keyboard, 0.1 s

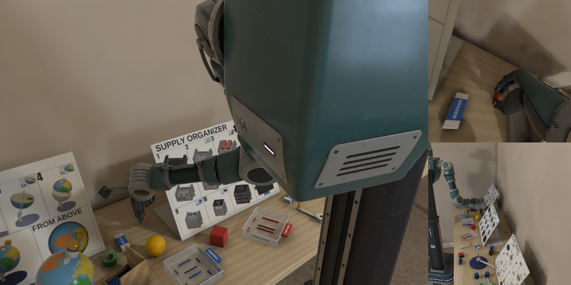R -242 666 844, 0 100 0, -33 0 94, 15, tips 15 32 124, 23 61 125, 6 63 125, -9 41 58, -21 40 52. Base. Camera 709, -1 44 90, 100 2 0

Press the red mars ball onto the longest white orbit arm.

> a2 r12 w1 q1 x15 ring -1 0 -1
